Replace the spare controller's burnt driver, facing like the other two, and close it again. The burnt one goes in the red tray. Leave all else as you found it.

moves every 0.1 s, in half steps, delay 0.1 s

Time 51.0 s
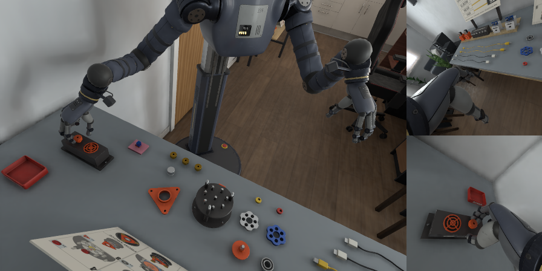C545 R415651385500600499424499435033t515525624i523571626m506575626r490540566l479539560e447624476 L625608384500600500462500592096t515512623i521394624m504394625r487393622l472396602e634616461

R464496477i500499500
R443498512m500499500 L497498503
R441500541m500501500 L494498500
R462502557
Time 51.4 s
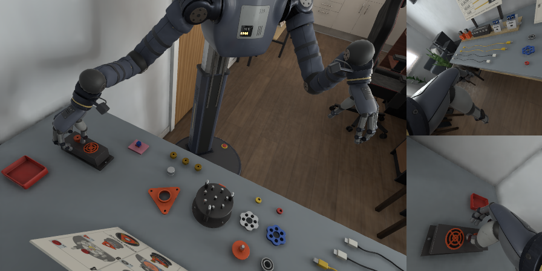C545 R408650382501600499425500434031t526522625i523568625m506568625r490540566l479539560e445622475 L626609384500600500461500592096t515512623i521394624m504394625r487393622l472396602e634616461

R481502568t491502500e507494560 L498498499
R501502558t487508499 L495496502
R533502526t493505499
R552502490t497502499
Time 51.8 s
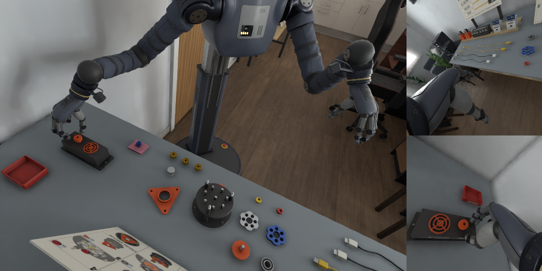C545 R407650393500600499424500435030t517524625i523568625m506569625r490540566l479539560e447622485 L625608384500600500462500592096t515512623i521394624m504394625r487393622l472396602e634616461

R559500459t499500500 L507504498
R549498438
R530500432i502487498 L507502498
R501502448m501492499
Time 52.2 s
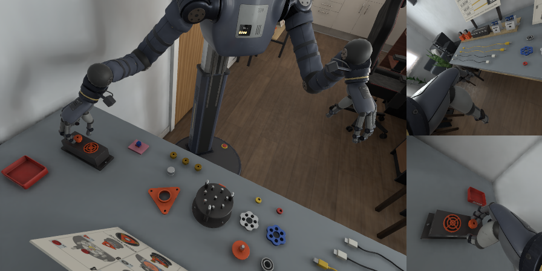C545 R416651383500600499424500435031t515525624i523569625m506572625r490540566l479539560e448624476 L625608384500600500462500592096t515512623i521394624m504394625r487393622l472396602e634616461

R464498477i500499500
R446498511
R441500541 L495498502
R461500559i500501500
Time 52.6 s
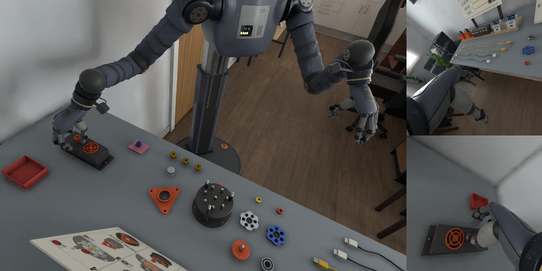C545 R408650382501600499425500434031t526522625i524568625m506568625r490540566l479539560e445622475 L626608384500600500461500592096t515512623i521394624m504394625r487393622l472396602e634616461

R481500568t492502500e505496559 L498500499
R501502558t486507499
R533502528t493505499
R551502492t497502500
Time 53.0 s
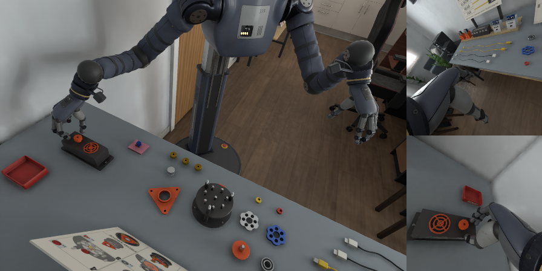C545 R407650393500600499424499435029t517524624i524569625m506568625r490540566l479539560e448623485 L625608384500600500462500592096t515512623i521394624m504394625r487393622l472396602e634616460

R559500459t499500500 L507502498
R549498437i501497500
R528500431i502486499 L507504498
R502502446 L508504501
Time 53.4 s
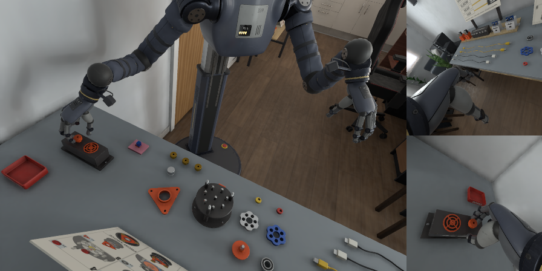C545 R416650383500600499424500435031t515525624i524569626m506571626r490540566l479539560e448624476 L625608384500600500462500592096t515512623i521394624m504394625r487393622l472396602e634616461

R466498476i500499499
R446498511i500501500 L496498501
R441500541e486484533
R460500556
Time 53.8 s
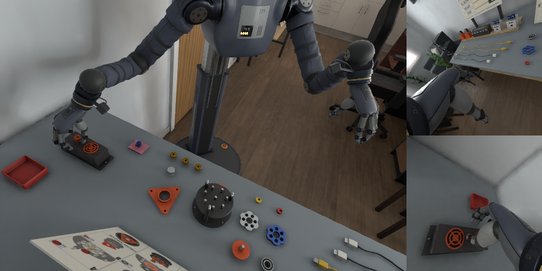C545 R408650382501600499425500434032t526522625i524569625m506569625r490540566l479539560e445622475 L626609384500600500461500592096t515512623i521394624m504394625r487393622l472396602e634616461

R479500567t492503500 L499500502
R500500544t486509499 L495498502
R529502491t494505499
R536502464t497501500 L499500497
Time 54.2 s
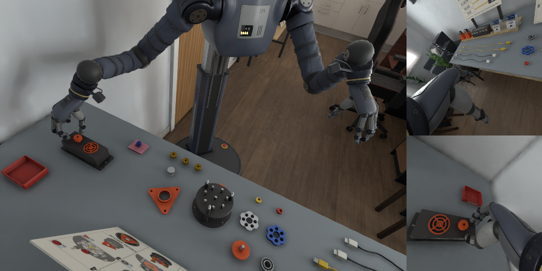C545 R408650390500600499424500435029t515525624i524569625m506569625r490540566l479539560e447622481 L625608384500600500462500592096t515512623i521394624m504394625r487393622l472396602e634616461

R522500472 L506502496
Rt501500500 L506502500
Rt501500500
hold
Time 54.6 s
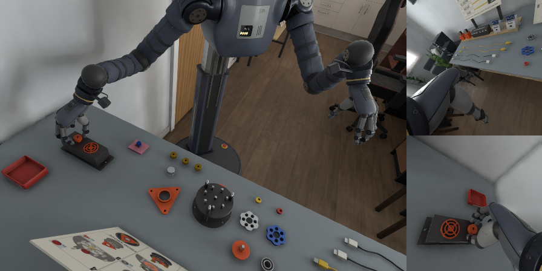C545 R411650386500600499424500435029t514525624i524569625m506569625r490540566l479539560e447623479 L626609383500600500462500592096t515512623i521394624m504394625r487393622l472396602e634616461

hold
R522500474
R536500455
R505498466
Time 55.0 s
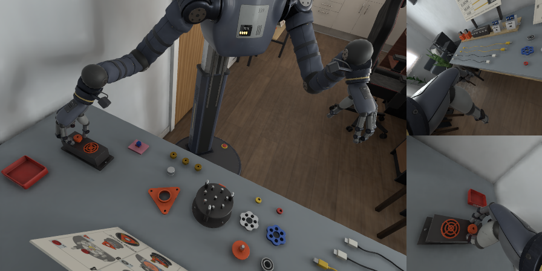C545 R414650383500600499424500435029t515525624i524569625m506569625r490540566l479539560e447624474 L626608384500600500462500592096t515512623i521394624m504394625r487393622l472396602e634616461

R463500491
R445500524
R452498549
R472500562
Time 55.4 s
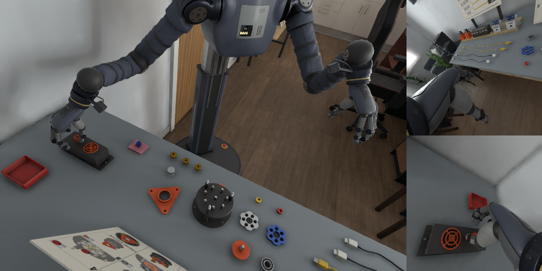C545 R408650382501600499424500435031t526522625i524569625m506569625r490540566l479539560e446622476 L626609384500600500461500592096t515512623i521394624m504394625r487393622l472396602e634616461

R492500567
R516500546t486510499e513502542 L493496502
R545502511t497503499e512506519
R558502473t500501500 L503502499
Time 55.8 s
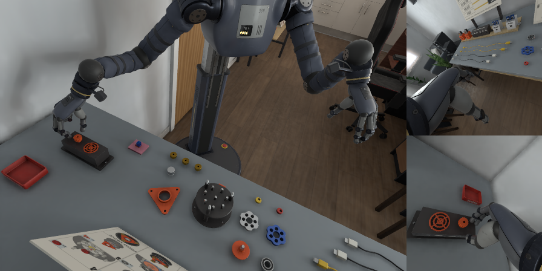C545 R409650393500600499424499435028t514525624i524569625m506569625r490540566l479539560e448623485 L625608384500600500462500592096t515512623i521394624m504394625r487393622l472396602e634616460

R554498447t502499500 L507502498
R540500431i501492499 L507502498
R518502436501496498500i501488498 L509502499
R481498462i500497499m501492498
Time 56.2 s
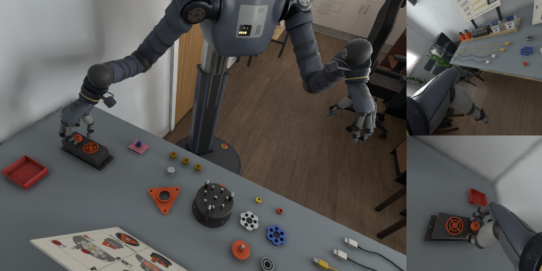C545 R416650383500600500424500435030t515525624i523569626m506571626r490540566l479539560e448624474 L625608384500600500462500592096t515512623i521394624m504394625r487393622l472396602e634616461

R452496492i501500500m500499500 L499500502
R442500529 L493498502
R449500550
R470500564t493501500 L498498499
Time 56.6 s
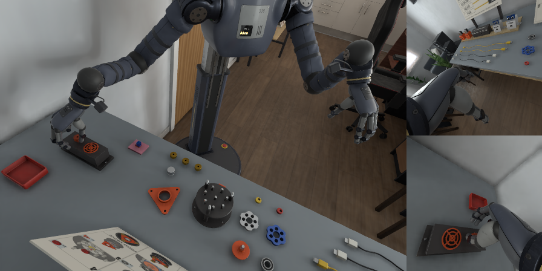C545 R407650383501600499425500434032t530521624i524568625m506568625r490540566l479539560e446622475 L626609384500600500461500592096t515512623i521394624m504394625r487393622l472396602e634616461

R490500566t486504500 L497498501
R517500544t487510499
R545502511t497503499e515508518
R558502471t499500500e507508486 L504502499
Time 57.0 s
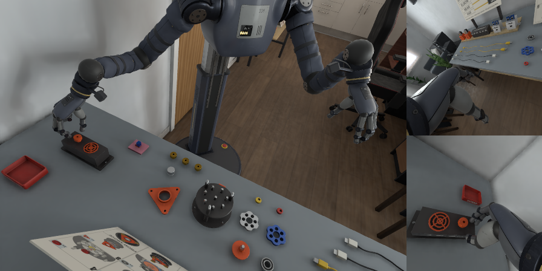C545 R410650393500600499424499435028t513526624i524569625m506569625r490540566l479539560e449624484 L625608384500600500462500592096t515512623i521394624m504394625r487393622l472396602e634616460

R554500447t502499500
R543500430i501493499
R518502441i500488499 L507504498
R486498487i500497500m501492498 L506502500
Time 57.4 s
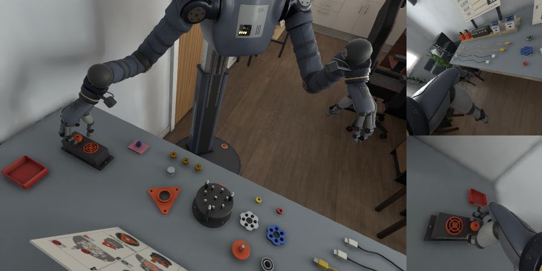C545 R416650383500600500424500435031t515525624i524569625m506572626r490540566l479539560e448625474 L625608384500600500462500592096t515512623i521394624m504394625r487393622l472396602e634616461

R462498531i501500500m501498499
R466500537i500502500 L495496502
Rm500501500
R500500500
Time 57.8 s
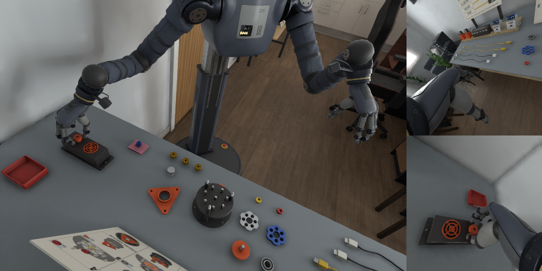C545 R411650386500600500424500435028t515525624i524569625m507568625r490540566l479539560e448624478 L626608384500600500462500592096t515512623i521394624m504394625r487393622l472396602e634616461

R503500497 L503502497
hold
hold
R499498504
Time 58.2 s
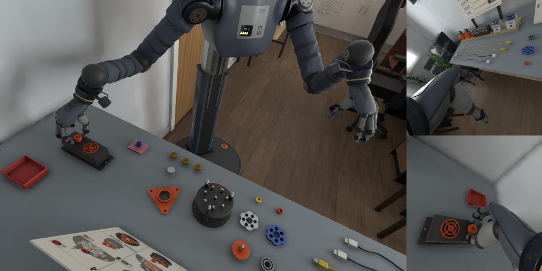C545 R411650386500600500424500435029t515525624i524569625m506569625r490540566l479539560e448624478 L626609384500600500462500592096t515512623i521394624m504394625r487393622l472396602e634616461

R499498504
hold
R500500500
hold
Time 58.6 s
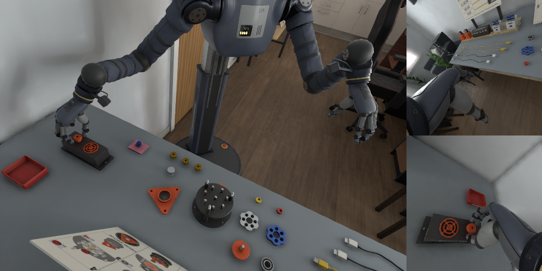C545 R411650386500600500424500435029t515525624i524569625m506569625r490540566l479539560e448624478 L626608384500600500462500592096t515512623i521394624m504394625r487393622l472396602e634616461

hold
Rt500508500i500491500m500492500
Rt500503500i500498500m500499500
Rt501509498i499495499m500496499r500500498l500500498
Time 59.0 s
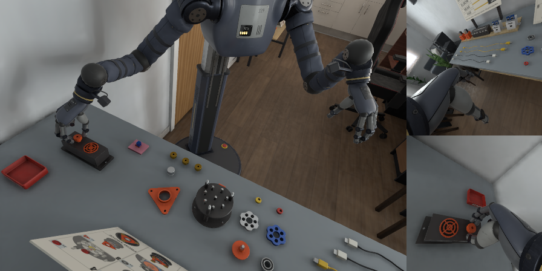C545 R411650386500600500424500435023t515528625i524565626m506565625r490540566l479539560e448624478 L626608384500600500462500592096t515512623i521394624m504394625r487393622l472396602e634616461

Rt500499500i500499500m500495500r500500499l500500499
Rt500499500i500499500m500496500
Rt500499500m500501500r500500501
Rt501509498i499497499m500499499r500500499
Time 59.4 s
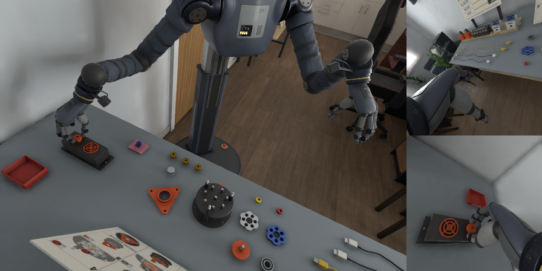C545 R411650386500600500424500435022t515527624i524565626m506563625r490540566l478539559e448624478 L626608384500600500462500592096t515512623i521394624m504394625r487393622l472396602e634616461

Rt501516496i499494498m500496498r500500497l501500497
Rm500495498
R500496500i499493498m500494498r500500497
R500496500500476500500r500500497l501501498
R500496500500432500500t502514496i499492498l501501498
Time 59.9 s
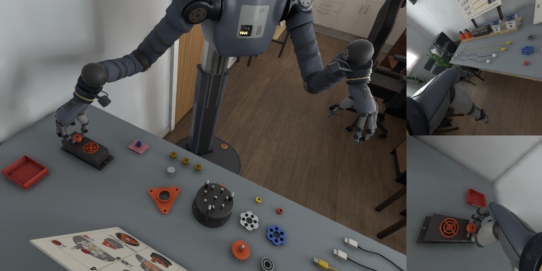C545 R411650386500600500426500433019t515530624i524564625m507563625r490540562l479539556e447623480 L626608384500600500462500592096t515512623i521394624m504394625r487393622l472396602e634616461

R500496500500404500500t502515496m499494498r500500497l500501498
R500496500498398499500t502516495i499491497m499493497r500500497l500500498
R500496500498398499500t501519494i499489497m499491497l500500498
R500496500498398499500t501518494r500501498l500501498e455454476
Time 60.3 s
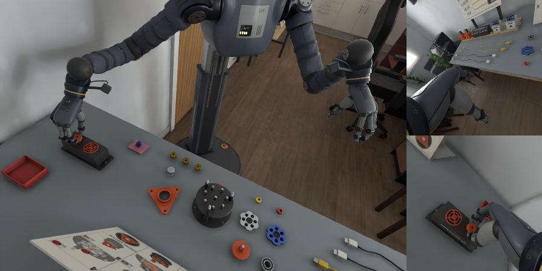C545 R410650387500600500496500400018t516531624i524564625m506563625r491540558l479540553e435609485 L626608384500600500462500592096t515512623i521394624m504394625r487393622l472396602e634616461

R502496501501396498500i498489497
R502496501501394498500m500492496l500501499
R502496501498394499500r499501499l500501499
R502498501498394499500
